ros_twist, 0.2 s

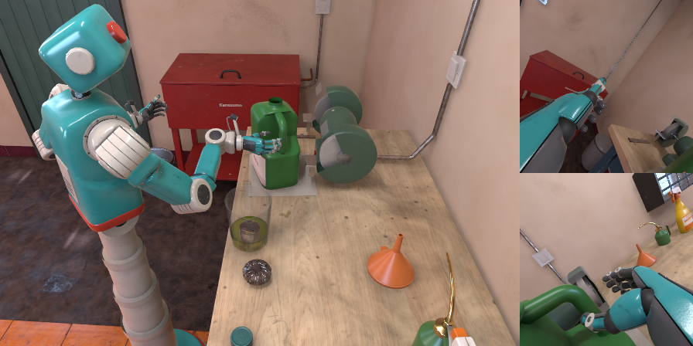R 457 -130 1105, 100 -7 -6, -7 -100 0, 45, tips 10 4 82, 14 59 83, 3 58 83, -8 59 80, -18 60 72. L 337 274 1082, 77 -63 0, -63 -77 0, 0, tips 42 -63 53, 15 -53 69, 3 -56 73, -9 -52 69, -21 -45 60. Camera -166 -793 1657, 52 61 -60, 75 -66 -1

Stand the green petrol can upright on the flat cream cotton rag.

right_twist: {linear: {x: -0.037, y: -0.011, z: 0.163}, angular: {x: 0.33, y: 0.39, z: 0.00}}
right_gripper: {position: 0.047}
right_thumb: {thumb_x: -0.002, thumb_y: -0.031, thumb_z: 0.000}
right_index: {index_x: 0.000, index_y: 0.006, index_z: 0.001}
right_middle: {middle_x: 0.000, middle_y: 0.007, middle_z: 0.000}
right_ring: {ring_x: -0.005, ring_y: 0.000, ring_z: 0.000}
right_little: {little_x: 0.000, little_y: 0.000, little_z: 0.000}
left_twist: {linear: {x: 0.000, y: 0.001, z: 0.000}, angular: {x: 0.00, y: 0.00, z: 0.00}}
left_gripper: {position: 0.000}
left_thumb: {thumb_x: 0.000, thumb_y: 0.000, thumb_z: 0.000}
left_index: {index_x: 0.000, index_y: 0.000, index_z: 0.000}
left_middle: {middle_x: 0.000, middle_y: 0.000, middle_z: 0.000}
left_ring: {ring_x: 0.000, ring_y: 0.000, ring_z: 0.000}
left_little: {little_x: 0.000, little_y: 0.000, little_z: 0.000}
